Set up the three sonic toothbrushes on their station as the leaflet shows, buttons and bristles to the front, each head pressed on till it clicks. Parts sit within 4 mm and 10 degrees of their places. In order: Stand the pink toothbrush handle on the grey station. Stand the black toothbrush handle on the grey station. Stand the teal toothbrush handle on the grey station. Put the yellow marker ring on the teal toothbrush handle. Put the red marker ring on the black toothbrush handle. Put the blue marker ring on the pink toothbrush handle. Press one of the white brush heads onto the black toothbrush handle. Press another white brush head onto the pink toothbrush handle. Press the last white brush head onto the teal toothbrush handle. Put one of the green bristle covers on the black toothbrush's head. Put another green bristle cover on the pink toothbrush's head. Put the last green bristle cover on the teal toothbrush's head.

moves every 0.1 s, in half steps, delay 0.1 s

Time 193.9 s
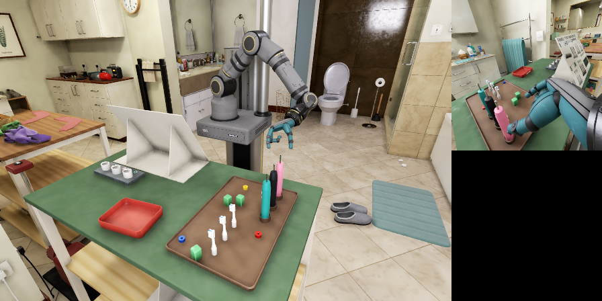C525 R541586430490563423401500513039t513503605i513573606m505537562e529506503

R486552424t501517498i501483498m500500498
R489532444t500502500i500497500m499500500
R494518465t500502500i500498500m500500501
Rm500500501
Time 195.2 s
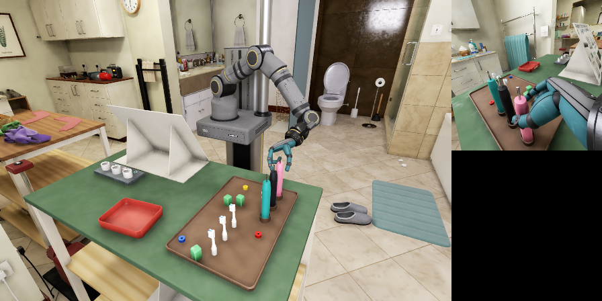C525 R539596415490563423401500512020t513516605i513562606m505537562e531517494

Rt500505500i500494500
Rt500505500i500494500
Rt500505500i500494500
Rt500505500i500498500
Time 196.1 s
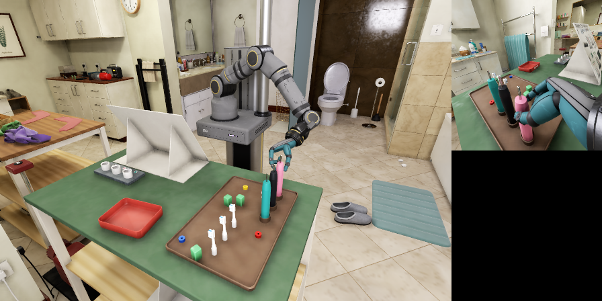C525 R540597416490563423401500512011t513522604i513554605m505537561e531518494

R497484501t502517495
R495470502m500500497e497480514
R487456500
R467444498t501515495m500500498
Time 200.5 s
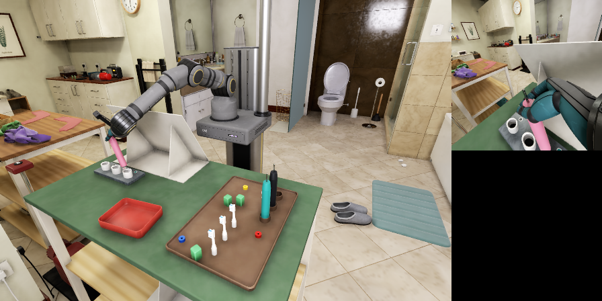C525 R381584461423563512515501599000t514533603i515544603m505539552e464528483

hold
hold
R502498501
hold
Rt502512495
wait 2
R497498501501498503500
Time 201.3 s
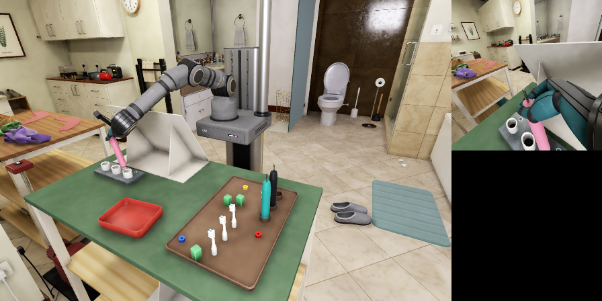C525 R381584461423563512515501599000t515533603i515544603m505539552e464528483

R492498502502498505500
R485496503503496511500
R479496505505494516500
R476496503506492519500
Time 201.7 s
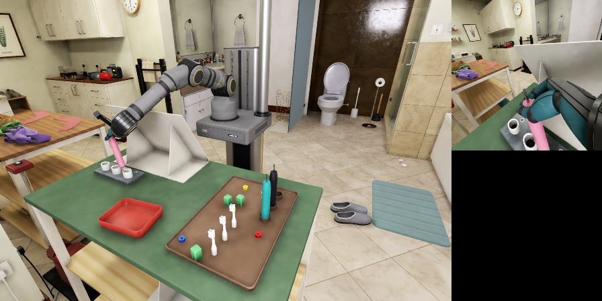C525 R380584461422561511515500599000t516533603i515544603m505538552e464528483

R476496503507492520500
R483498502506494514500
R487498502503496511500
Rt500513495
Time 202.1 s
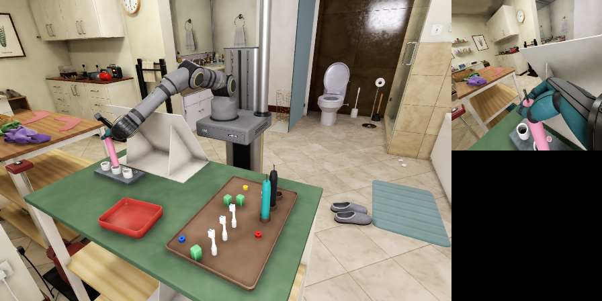C525 R376583462415552510510498599000t516533603i515544603m505538552e464530482

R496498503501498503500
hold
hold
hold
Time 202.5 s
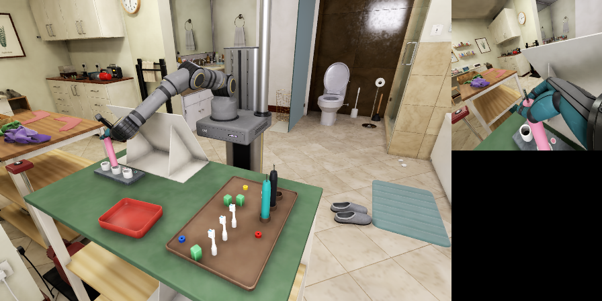C525 R375583462414550509509497600000t515533603i515544603m505539552e465530482

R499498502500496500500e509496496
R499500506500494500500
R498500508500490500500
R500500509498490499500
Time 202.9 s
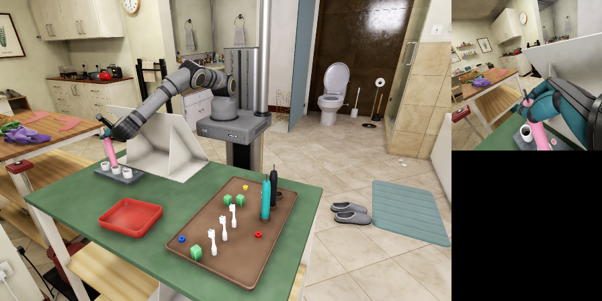C525 R375583462413549508507497600000t515533603i515544603m505539552e466529481

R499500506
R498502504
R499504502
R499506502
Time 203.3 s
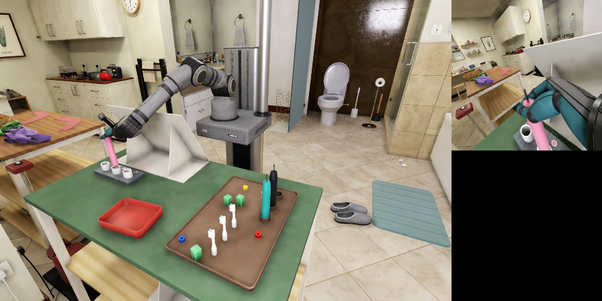C525 R375583463413550504503498600000t515533603i515544603m505539552e467527482

R499508502
R499510502
R500512500
R500514500
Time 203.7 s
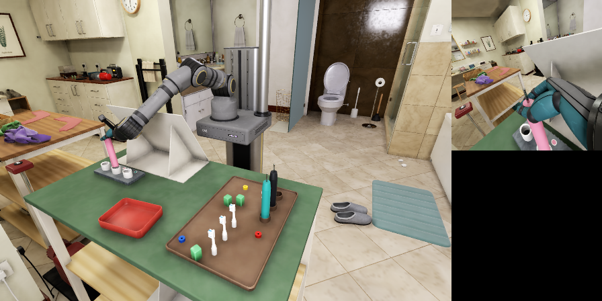C525 R375585463413550504503498600000t515533603i515544603m505539552e467527481

R500516500
R499518502
R500520500
R500520500
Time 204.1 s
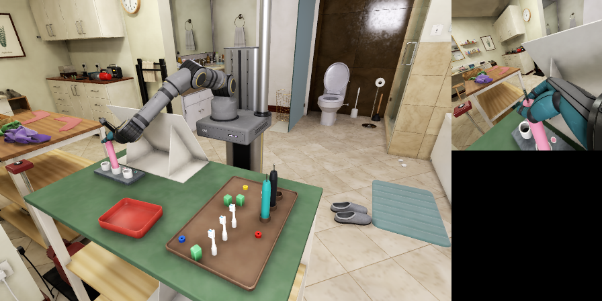C525 R375588463413550504503498600000t515533603i515544603m505539552e466529481

R500518500
R500516500
R500514500
R500510500
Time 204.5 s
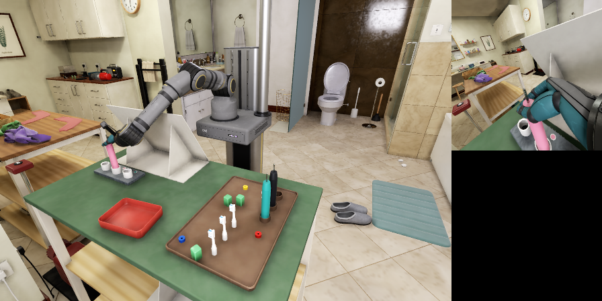C525 R375591463413550504503498600000t515533603i515544603m505539552e466531481

R500506500
hold
R499502502
hold
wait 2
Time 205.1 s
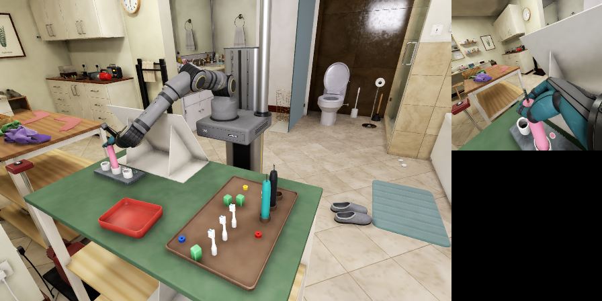C525 R375592463413550504503498600000t515533603i515544604m505539552e466532480

Rt500507498i500496499
Rt499500500i500499500m500500501
Rt500499500i500501500
Rt500499500i500501500
Rt500499500i500502500
Rt500498500i500503500
Rt498489500i499512501m500499504
Rt497480500i498518501m500498507
Rt497481500i498517501m500498510
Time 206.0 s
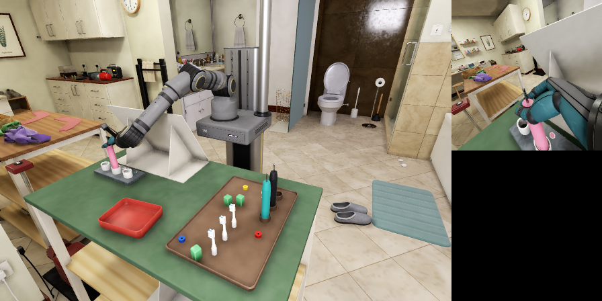C525 R375592463413550504503498600003t516528604i515549604m505538553e466532480

Rt498489501m500499507
hold
Rt500500501i500502500m500500502
Rt500501500
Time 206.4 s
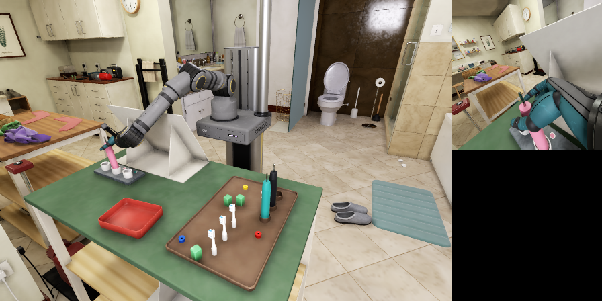C525 R375592463413550504503498600027t513511604i513565605m505536561e466532480

hold
hold
hold
R503496499
R510490494
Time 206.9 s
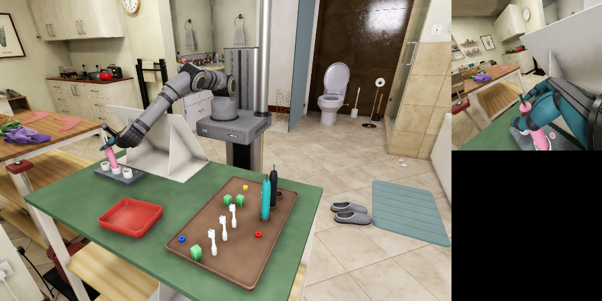C525 R375592463413550504503498600027t513512604i513566605m505536563e466532480

R525476484500498500500
R546458470500496500500
R568440455501490498500
R585428444502482496500
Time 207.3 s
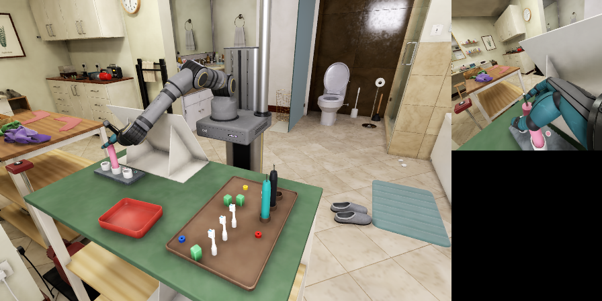C525 R380588460413550503502498600027t513512604i513566605m505536563e468529480

R595424438501474494500e574424515
R599426438501464494500
R600432440500458491500
R600438445502454492500
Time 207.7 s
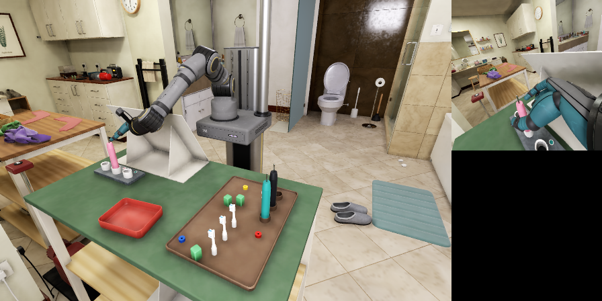C525 R395576449415552489486497599027t513512604i513566605m505536563e479517482

R601446448502452492500
R602452450502452492500
R603456453503452490500
R604462454505452491500
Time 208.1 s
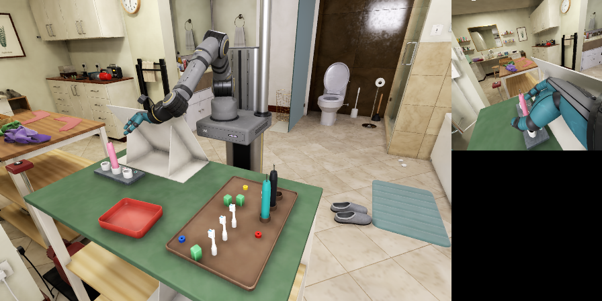C525 R412567440424556468459498591027t513512604i513566605m505536563e489505490

R607466458505450491500
R609474459505450491500
R611478462505450491500
R613484463506452494500
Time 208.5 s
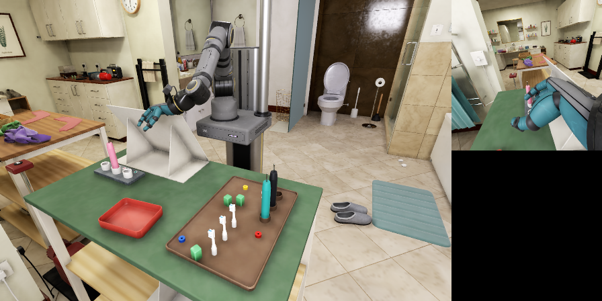C525 R431562432439561450435498576027t513512604i513566605m505536563e494496500

R615490464506452494500
R614496466507450495500
R615500469507450495500
R615506469507450495500
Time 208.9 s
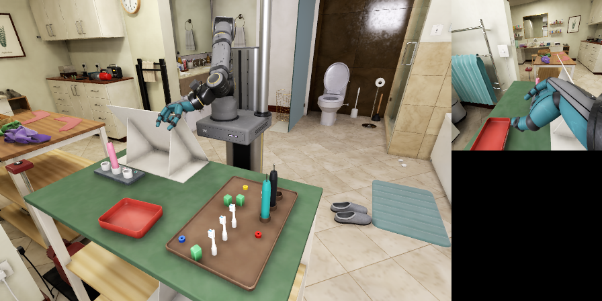C525 R450561426457565437417498556027t513512604i513566605m505536563e497492507

R615512471507450495500
R614518473507450495500
R614522475507450495500
R613526477506450497500
